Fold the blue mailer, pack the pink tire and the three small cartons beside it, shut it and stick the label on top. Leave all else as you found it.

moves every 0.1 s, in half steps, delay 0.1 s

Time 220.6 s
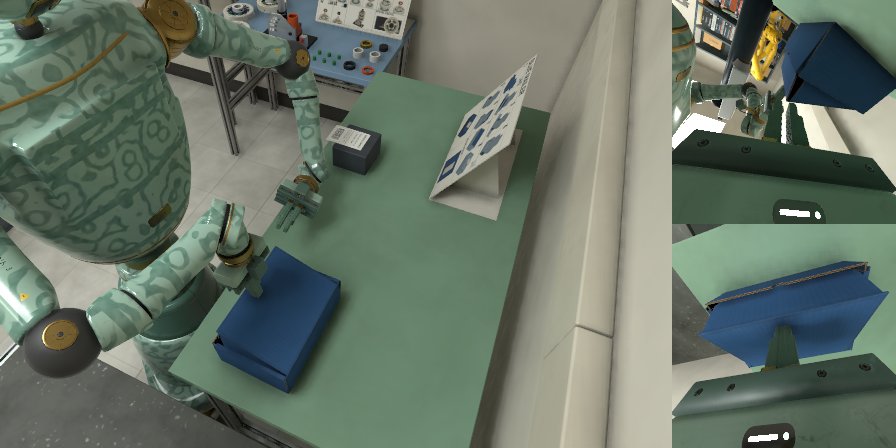C551 R456705366510599491545503589000e407646311 L468710414473495404592528473008e473654498

R492520504 L501482570492476527500
R493518502 L502484568490476526500
R493518502 L501486570490476526500
R493520502 L497490568492476527500
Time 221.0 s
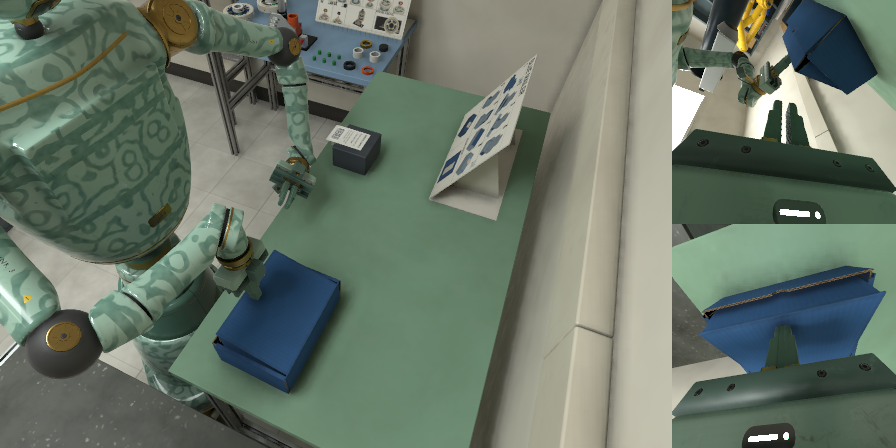C551 R455709367510599492545503589000e406648311 L469706429491486401589544486008e467652509

R493520502 L494492567492476527500
R495520503 L494492565492476527500
R496520501 L497490564492476527500
R496520501 L499492565492476527500
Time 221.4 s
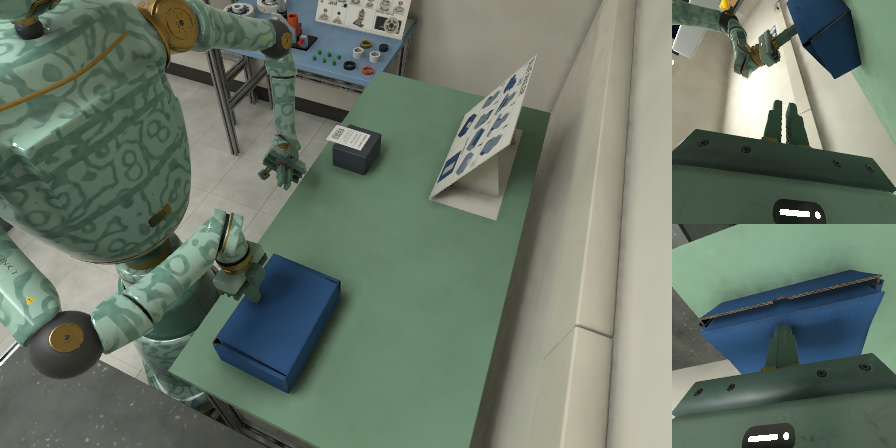C551 R454714368510599492545503589000e405651312 L468705443512481403580560498008e461650516

R497518501 L499496565492476527500
R498516499 L502502568492476525500
R498512499 L508506569492476525500
L510506570492476525500e484502512
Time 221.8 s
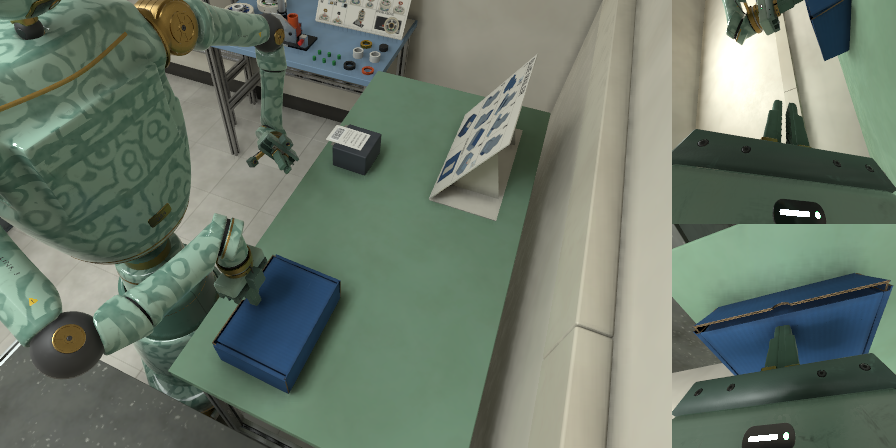C551 R453717368510599492545503589000e405653313 L469705458532481407566574508008e456649520

L512506569492476527500
L513508567492476527500
L512510569492474525500
L512512569492474525500
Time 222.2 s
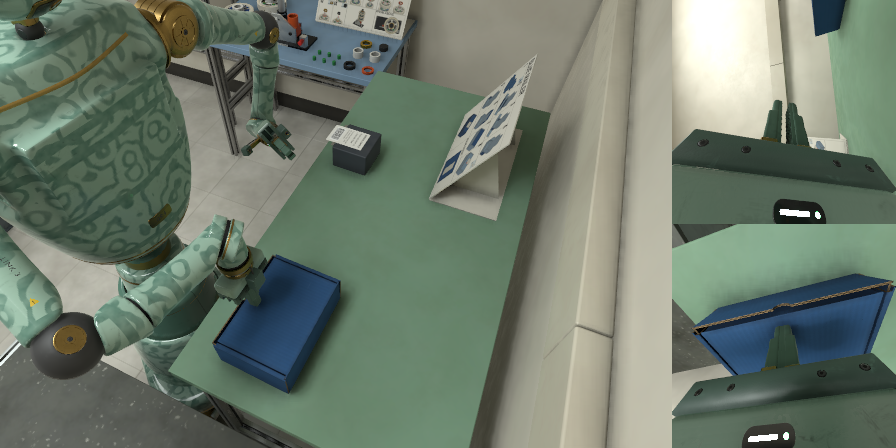C551 R453717368510599492545503589000e404653313 L471707473551484416549586513008e452648523

L513512571492474527500
L514512569492476527500
L516512570492476525500
L523516572492476525500
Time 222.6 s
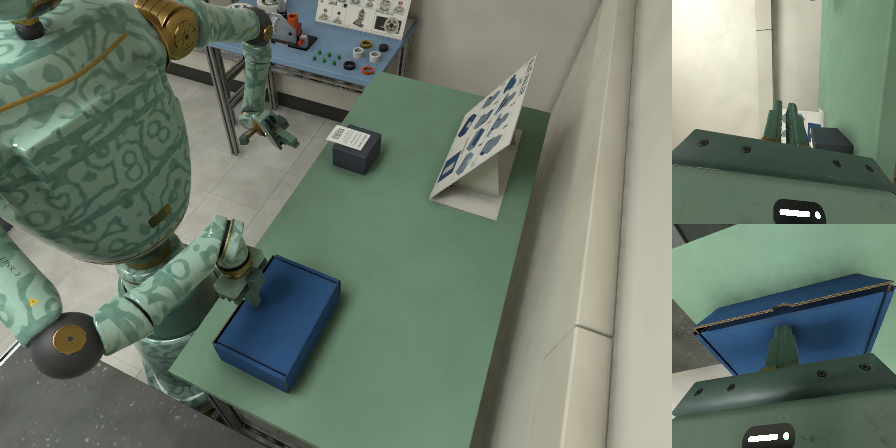C551 R453717368510599492545503589000e404653313 L474710488568491427529594515008e448647526

L531520575492476525500
L537524575493478523500
L542526574495478524500
L542528574495476524500
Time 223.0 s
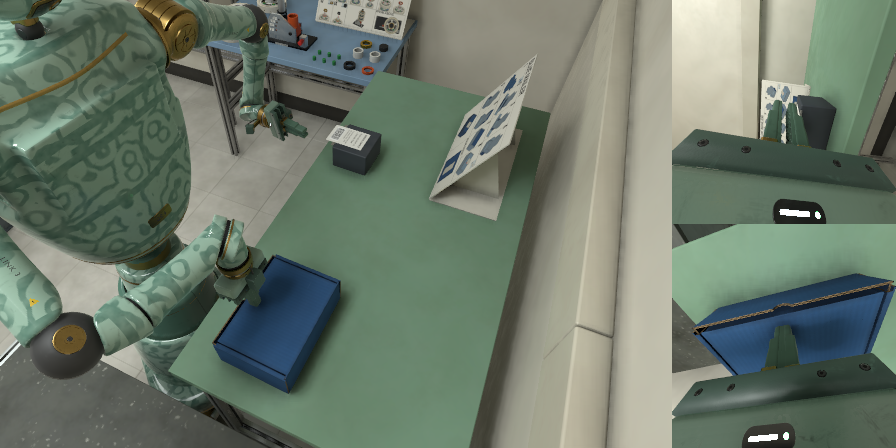C551 R453717368509599492545503589000e404653313 L480714504579500439511599513008e445647528

L539528571495478524500
L531522556494482519500
L523516539496486513500
L512510521498492508500
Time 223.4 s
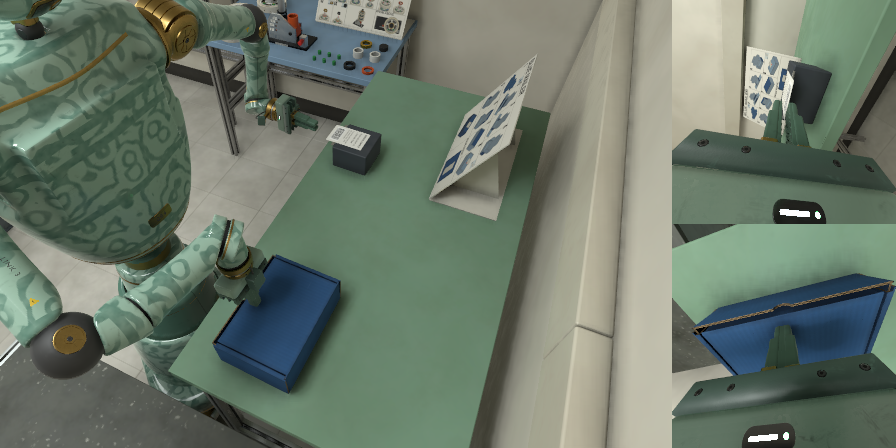C551 R453717368509599492545503589000e404653313 L488720518586510450494599509008e444647528

hold
L500500500
hold
R500502500 L501500498500498500512
L504502495
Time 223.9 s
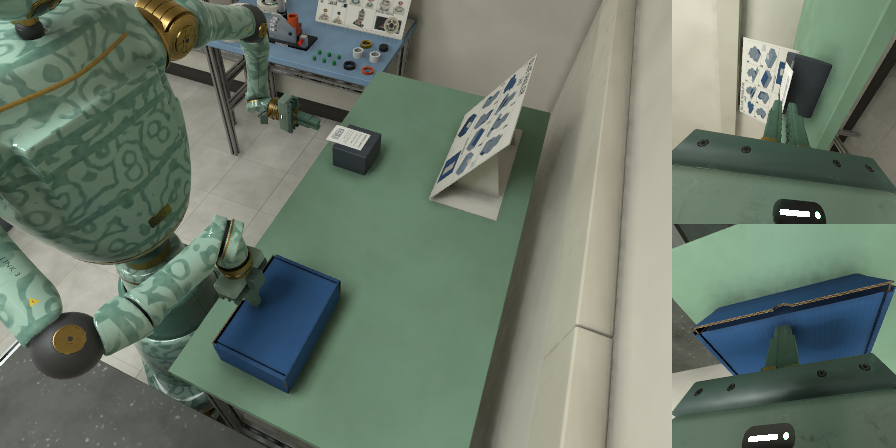C551 R453717368509599492545503589000e404653313 L489721520587511452492599509008e444647528

R500504500 L509504492499498497500e507510492
L516506488498498493500
R500500500 L524506484496498492500
R500488500 L528506486495498494500
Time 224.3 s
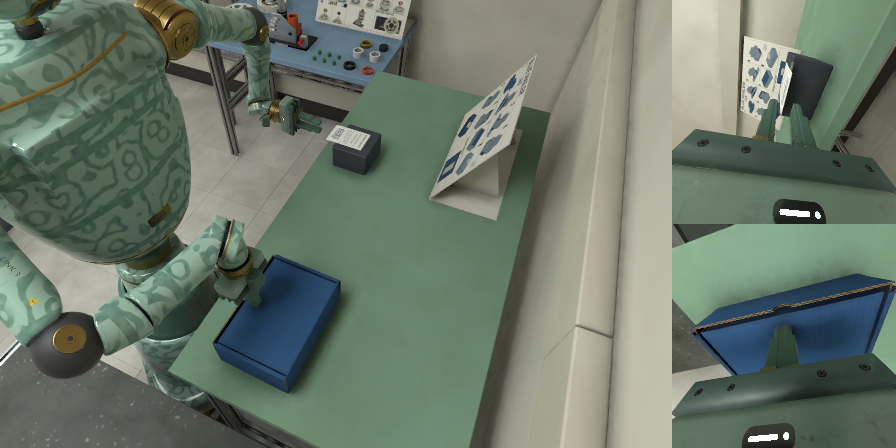C551 R453718368509599492545503589000e404654313 L490721518588509453494600508020e445649527

R501476498 L528506486497498495500
R506466487501500503500 L525502487
R515462473 L523500486
R524462457503500505500 L523498488
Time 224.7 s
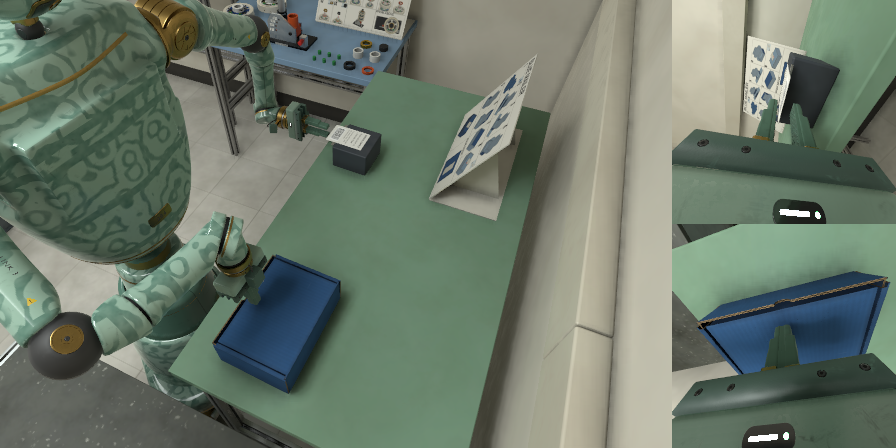C551 R454714367509599492545503589000e405651312 L496723515589504454498600506020e446652525

R529466446503500509500 L523498488
R532464443503500509500 L516498490
R532462443504500508500 L510500495
R531462441504500508500 L504500499
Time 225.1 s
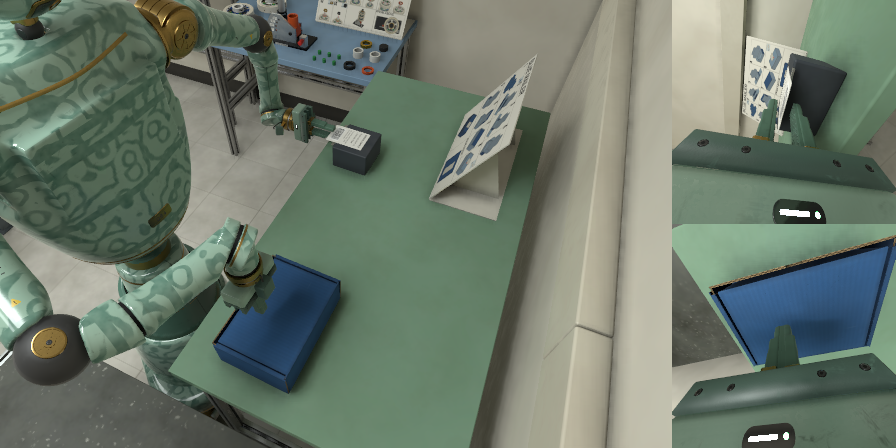C551 R460706356504600494545504589000e405645308 L501723513589505454498600506020e447651524

R529466442504502508500
R524474455504500508500 L500498500
R518482470503500505500
R509490486
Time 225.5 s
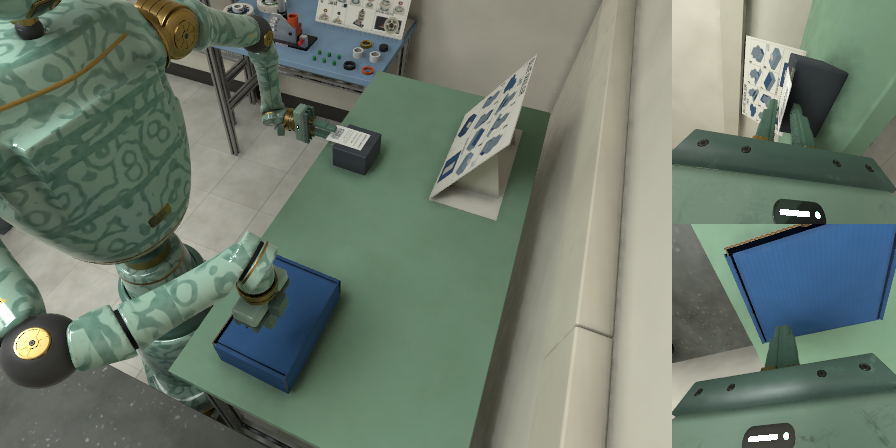C551 R466699345498600497545503589000e406640306 L501723513589505454498600506020e448651524

hold
hold
hold
L501498498500500500480
L501496498
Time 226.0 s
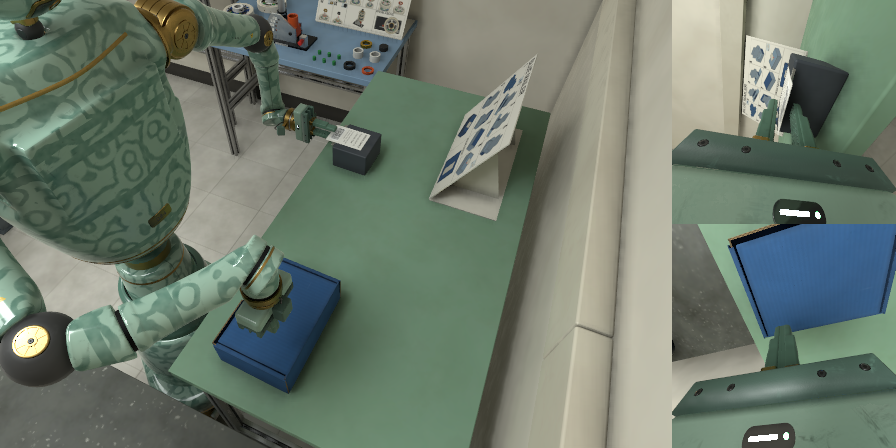C551 R467698343497600498545503589000e406639306 L501722513589505454498600506020e448651524

hold
L500498500
hold
hold
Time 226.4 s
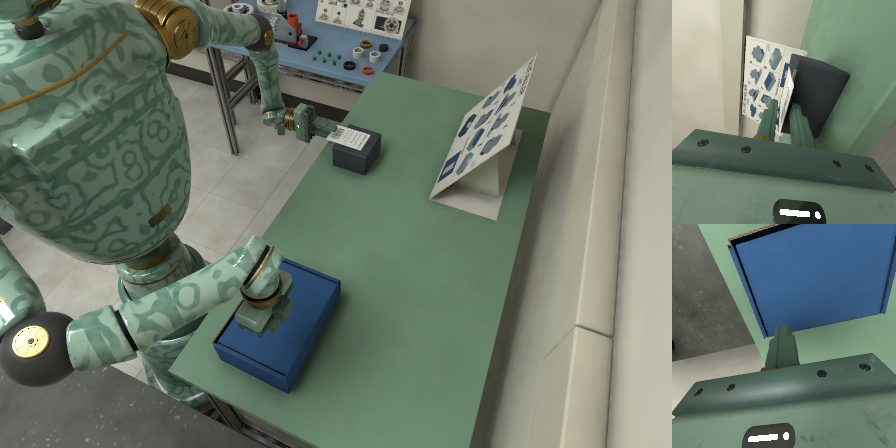C551 R467698343497600498545503589000e406639306 L502722512589505454498600506005e448651524

hold
hold
hold
L497498501
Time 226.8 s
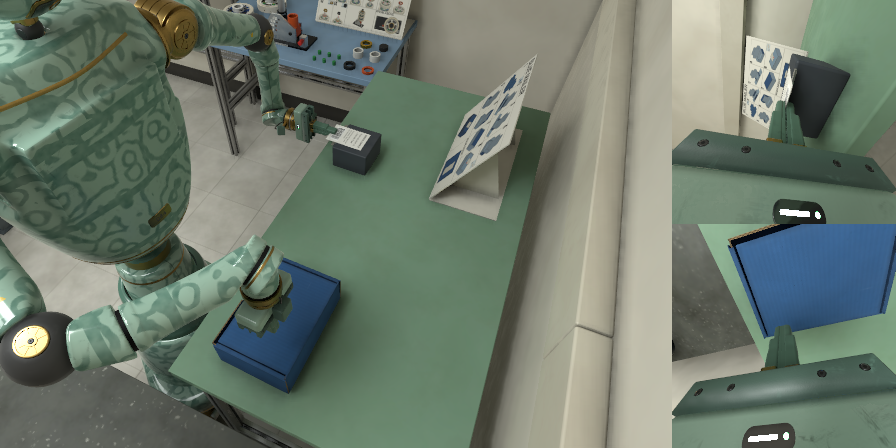C551 R467698343497600498545503589000e406639306 L502722512589505454498600506000e448651524

L494494505
L490492505
L501500498
L506504495
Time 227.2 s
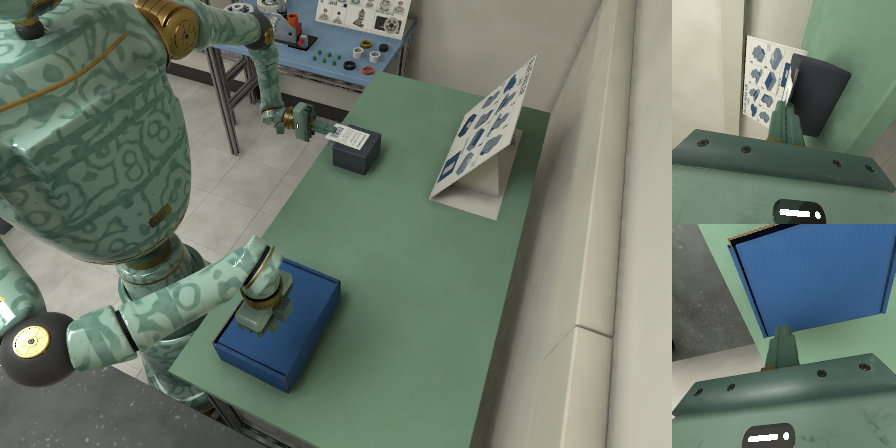C551 R467698343497600498545503589000e406639306 L501721513589505454497600506000e448650525

hold
hold
hold
hold
hold
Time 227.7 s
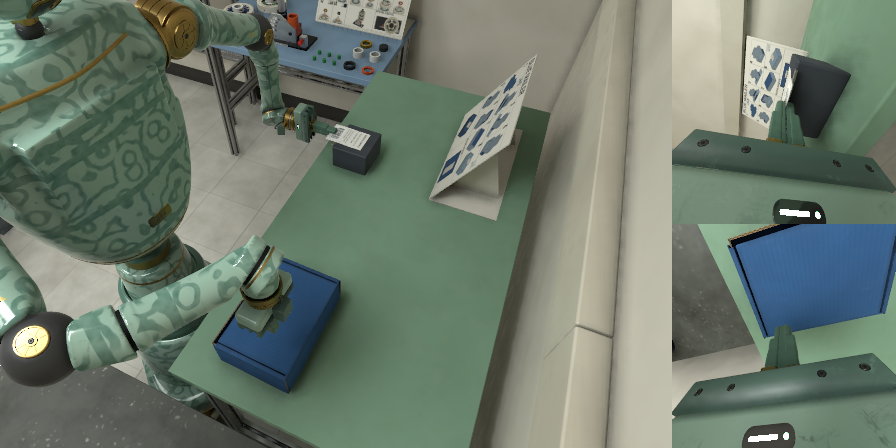C551 R467698343497600498545503589000e406639306 L502722512589505454498600506000e448650524

L498494499
L498490499
L498486499
L499486497
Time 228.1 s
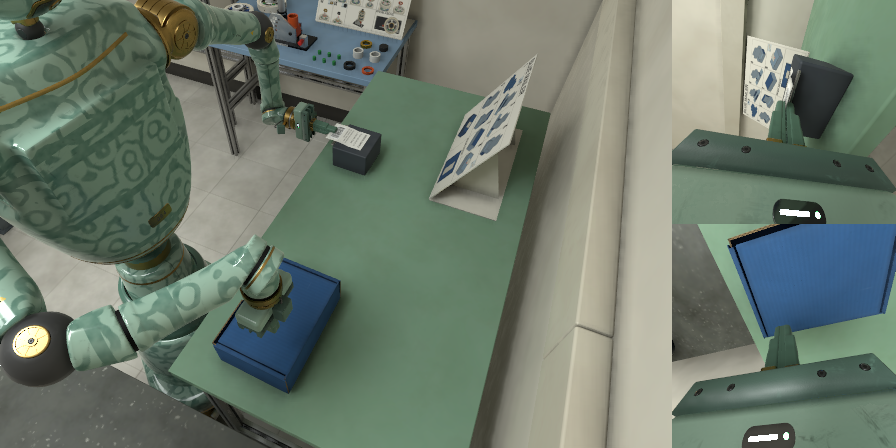C551 R467698343497600498545503589000e406639306 L502721512589505454497600506000e448649525

L500486500
L503488499
L503488499
L503488499
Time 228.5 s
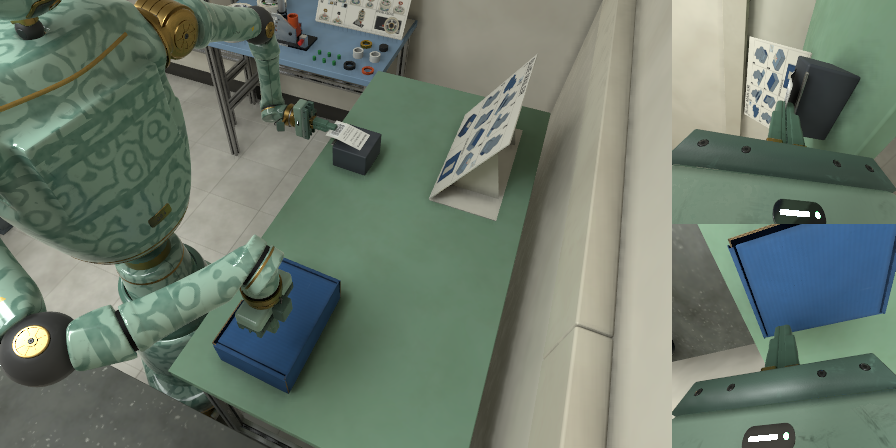C551 R467698343497600498545503589000e406639306 L502718512589505454497600506000e449647526

L502488501
L503490499
hold
hold
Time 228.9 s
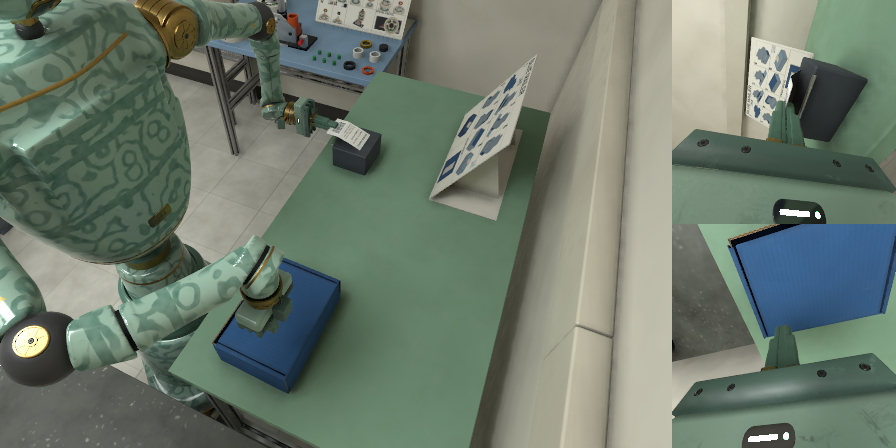C551 R467698343497600498545503589000e406639306 L502716512589505454497600506000e450644527

hold
L500496500
L500490500
L498488499
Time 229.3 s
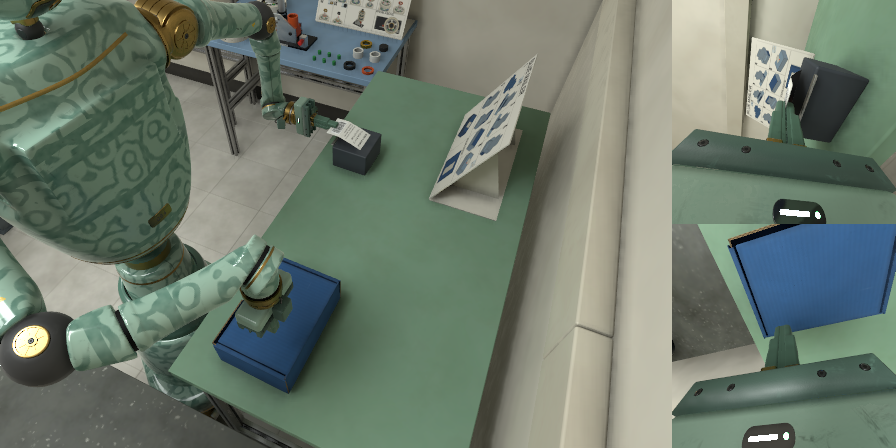C551 R467698343497600498545503589000e406639306 L502715512589505454498600506000e450644527

L498488499
L498486499
L500486500
L499486502
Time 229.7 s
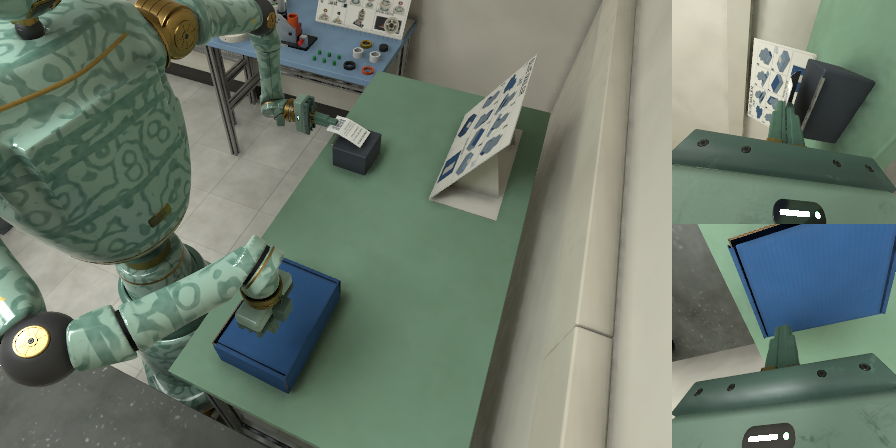C551 R467698343497600498545503589000e406639306 L502713512589505454497600506000e451641528

L499488502
L500486500
L500486500
L500488500
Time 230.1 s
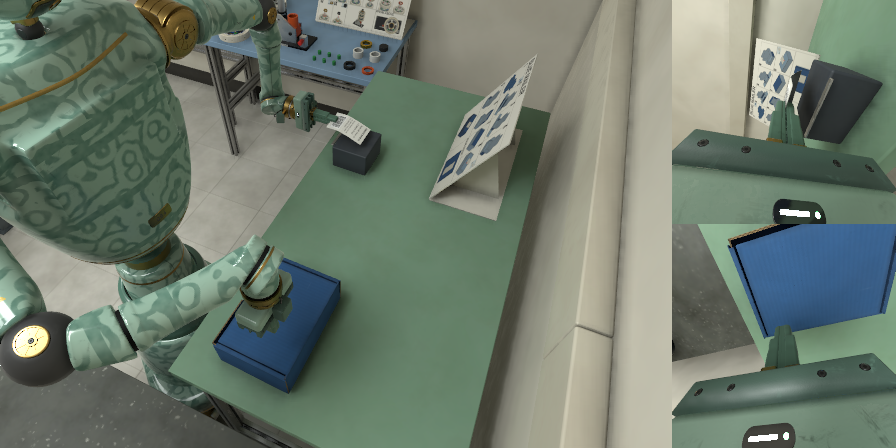C551 R467698343497600498545503589000e406639306 L502710512589505454497600506000e451639528

L500488500
L500488500
L500488500
L498488499
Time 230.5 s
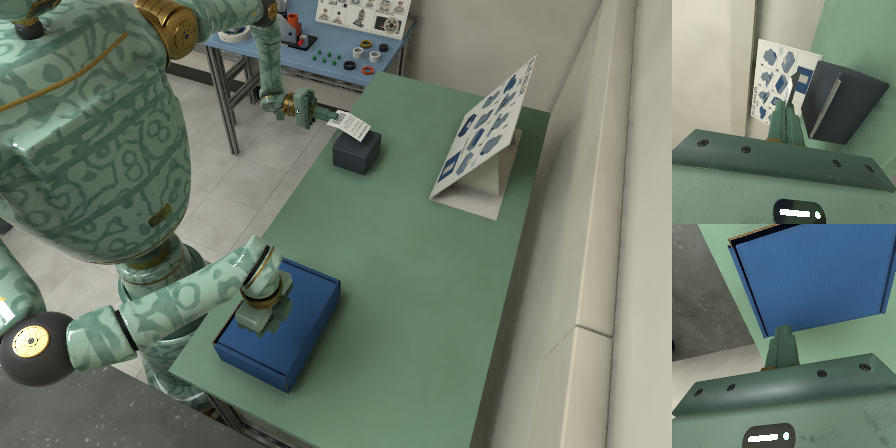C551 R467698343497600498545503589000e406639306 L502708512589505454497600506000e452636529

L498488499
L498490499
hold
L500498500
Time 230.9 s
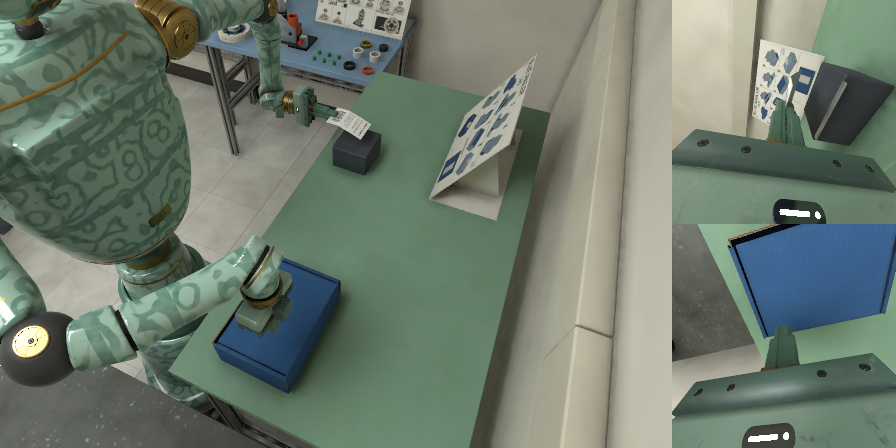C551 R467698343497600498545503589000e406639306 L502706512589505454498600506000e452634529

hold
hold
L497494482501502503500
L494486465
L493478443503504505500
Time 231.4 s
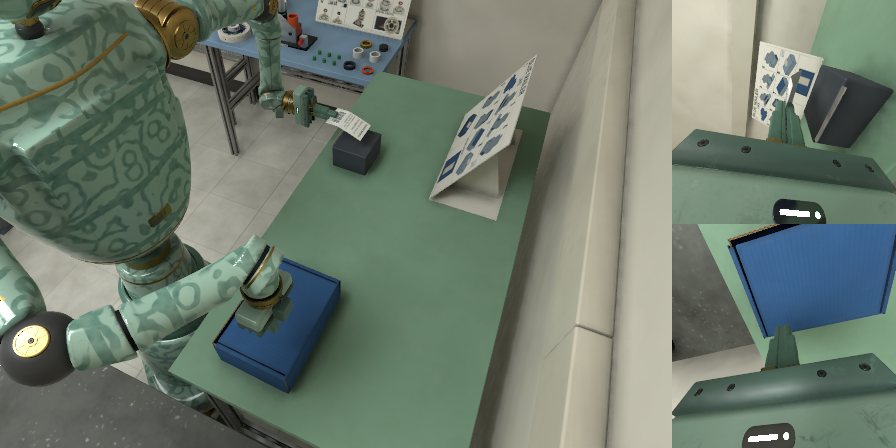C551 R467698343497600498545503589000e406639306 L502705509588506453497600506000e453633529

L490472426504506508500
L486472416506506508500
L481476412506506508500
L481482412504506508500
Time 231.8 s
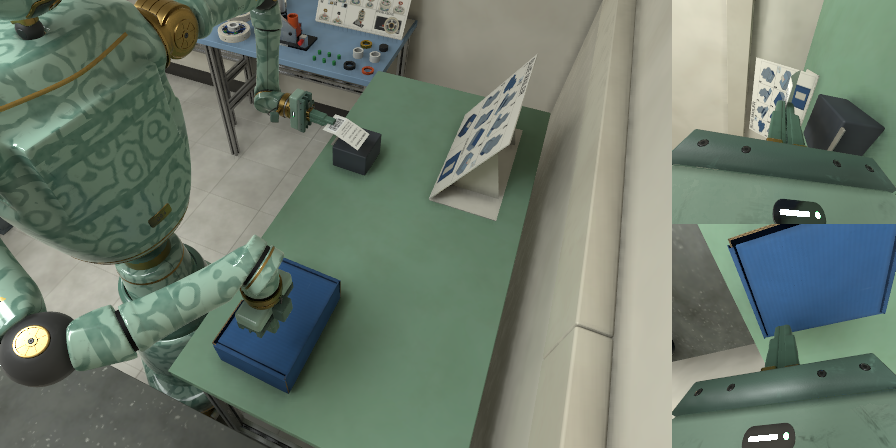C551 R467698343497600498545503589000e406639306 L500700494587512451492599510000e454626530

L481486412504506508500
L483488413504506508500
L484490411504506508500
L484492411504508508500
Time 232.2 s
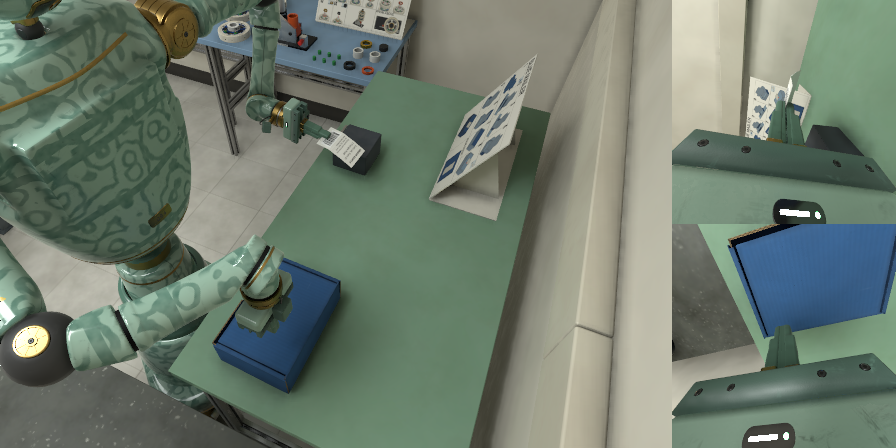C551 R467698343497600498545503589000e406639306 L497697476584518449487598513000e455624530

L482492411504508508500
L481492412504506508500
L480492410504506508500
L479492412504506508500
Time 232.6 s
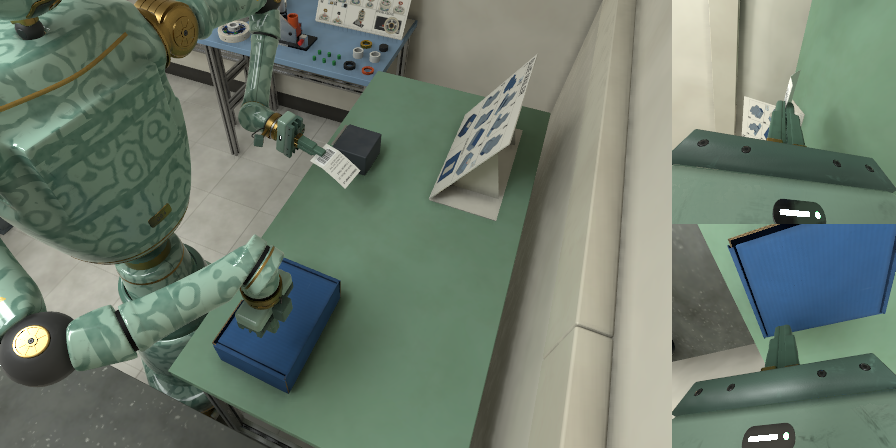C551 R467698343497600498545503589000e406639306 L493696457581524446482597517000e456628529

L477494411505504506500
L475496413503502505500e508562473
L472498414503500505500
L472502416503498505500
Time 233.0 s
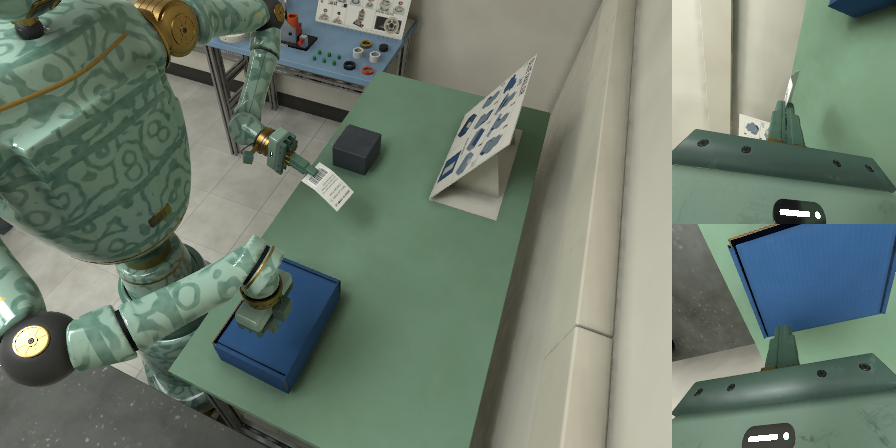C551 R467698343497600498545503589000e406639306 L489695438579529445479596520000e457639525

L470506415503496505500
L471506413503494505500
L471506413501494504500
L472504416501494503500e488584423
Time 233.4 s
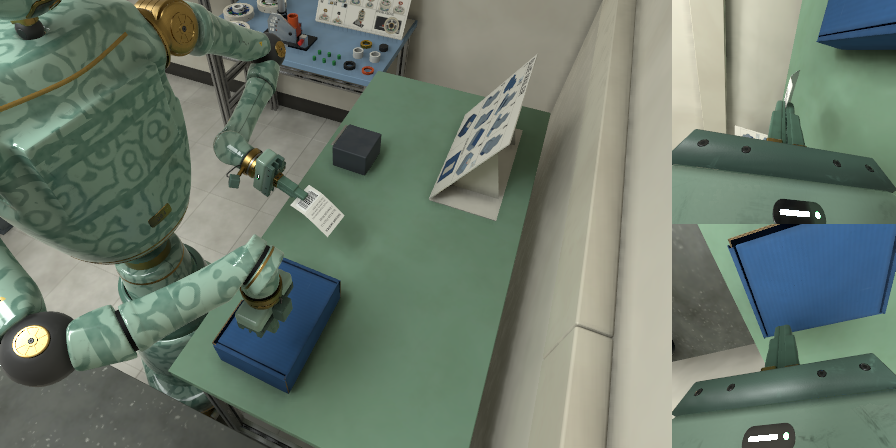C551 R467698343497600498545503589000e406639306 L483696420579533449474594521000e456658514

L474504416503494503500
L474506416503494505500
L474506416501494504500
L471506418501496504500
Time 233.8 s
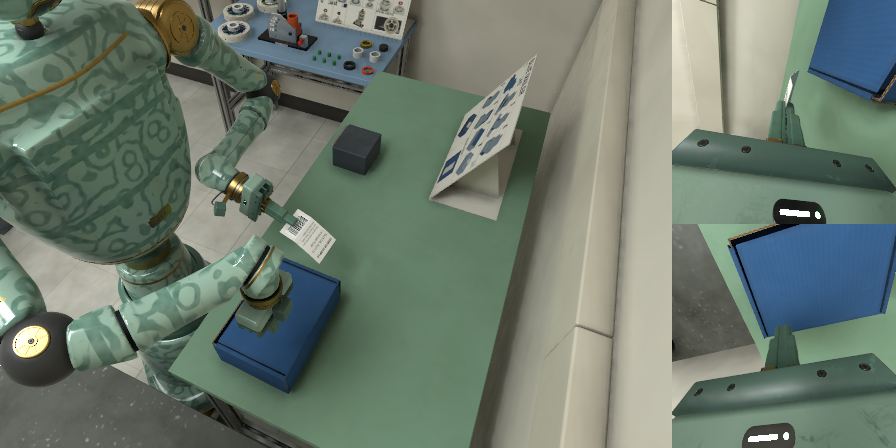C551 R467698343497600498545503589000e406639306 L477697402581536453471593521000e452675497

L471506420503496505500e474544410
L473508425503496503500e475536413
L475512427501496503500e473528418
L479514435
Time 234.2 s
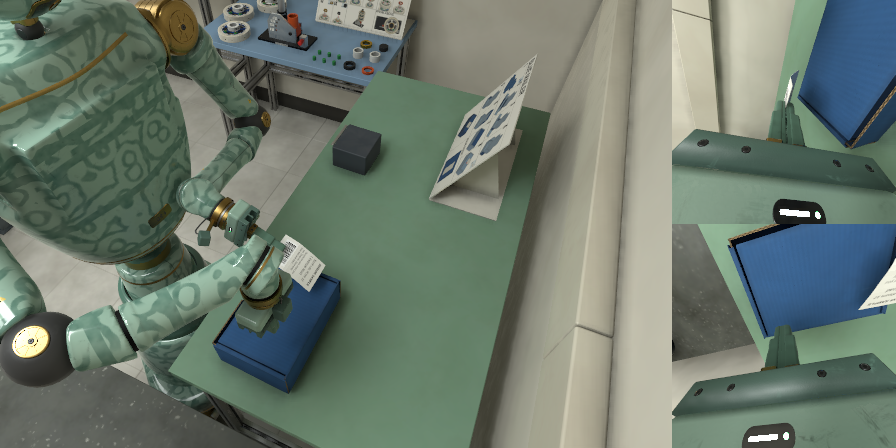C551 R467698343497600498545503589000e406639306 L472699385581538456468592521000e446685478

L480514443
L481516446
L481516446
L483514453
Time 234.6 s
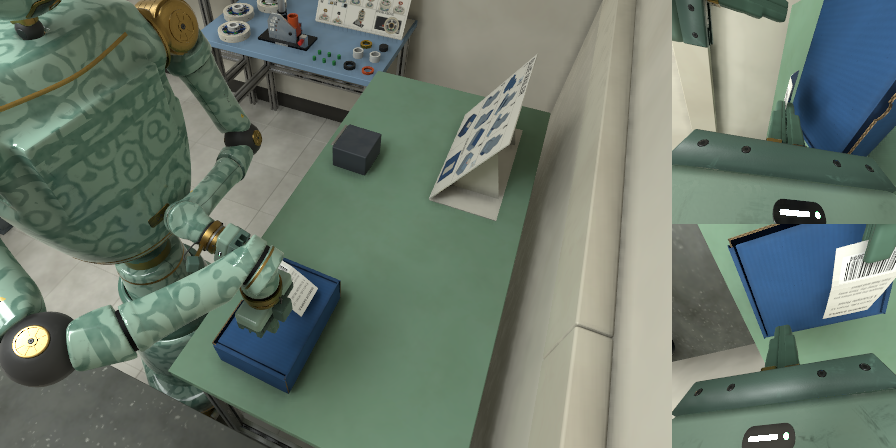C551 R467698343497600498545503589000e406639306 L468702373582538457467592521000e441689464

L487510469
L492504485
hold
hold
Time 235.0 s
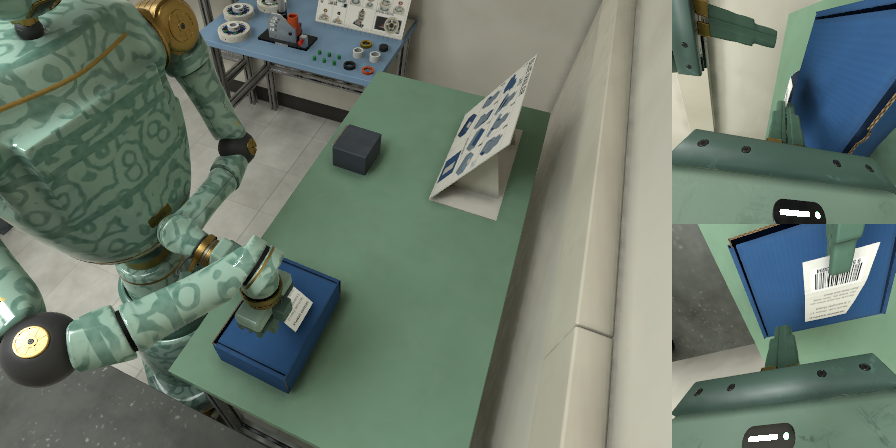C551 R467698343497600498545503589000e406639306 L466704367582539457467592521000e438689457

hold
R500500500500500500530 L494504498
L490510497
L493516496e502500494
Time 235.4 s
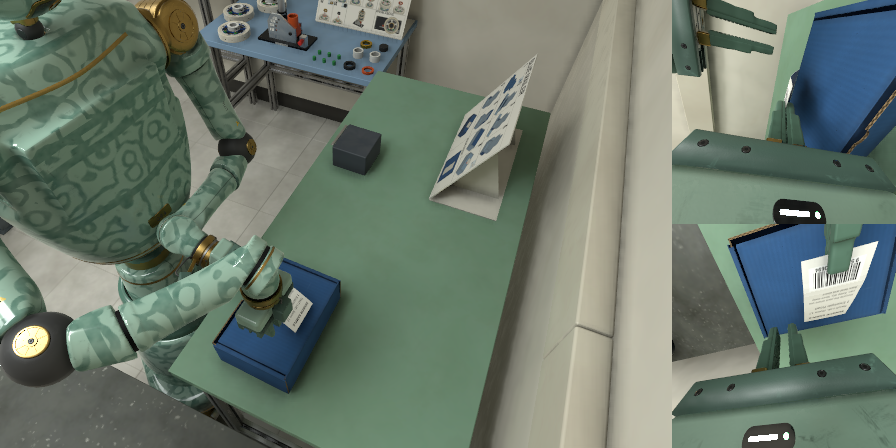C551 R467698343497600498545503589027e406639306 L465705366581539457467592521000e438689457

L497518497
L498516499501500503500
L495514503
L492512504503500505500
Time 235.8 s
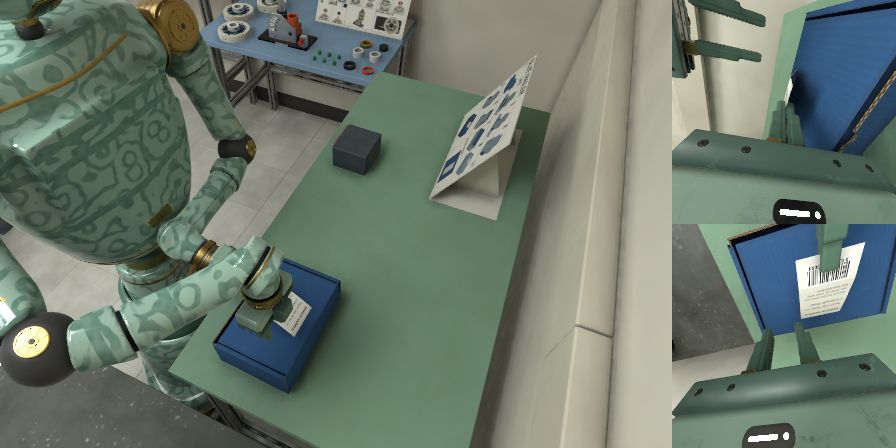C551 R467698343497600498545503589030e406639306 L464709366581540457467592521000e438689456

L490514505504500508500
L492514506503500509500
R499500502 L494514505505500510500
R506504514 L495516503505500510500
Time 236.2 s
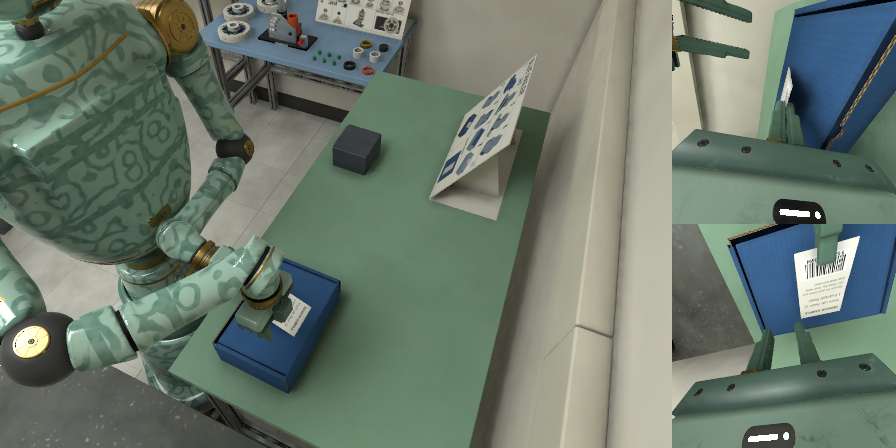C551 R467698343497600498545503589030e406639306 L463712367579545458462589524000e437690457

R516512530 L495516503505500510500
R525522548 L497518503504500508500
R531530560 L497516501504500508500
R529540555 L497514501504500508500
